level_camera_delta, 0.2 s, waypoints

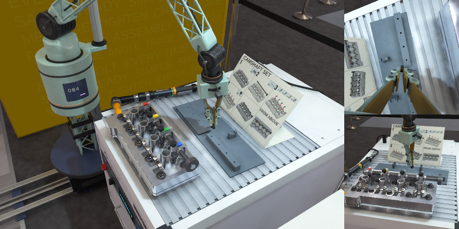R 190 891 1061, 10 99 4, -99 11 -11, 10. Camera 995, 0 63 78, 100 0 0

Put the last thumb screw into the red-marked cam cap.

R485498514494464498490
